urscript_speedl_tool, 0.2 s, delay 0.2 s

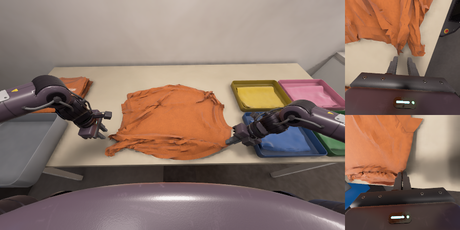R 269 571 234, -47 88 0, 86 45 -25, 2. L -330 522 260, 1 100 6, 4 6 -100, 27. Base. Head 0 55. Camera 616, -1 82 57, 100 1 0

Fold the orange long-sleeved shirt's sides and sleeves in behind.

speedl(in_tool([0.000, 0.000, 0.000, 0.00, 0.00, 0.00]), a=5) # right
rq_move(255) # right
speedl(in_tool([-0.002, 0.030, -0.007, -0.04, -0.01, 0.69]), a=5) # left
rq_move(180) # left
set_base([0.000, 0.000, 0.00])
set_head([0.00, 0.00])
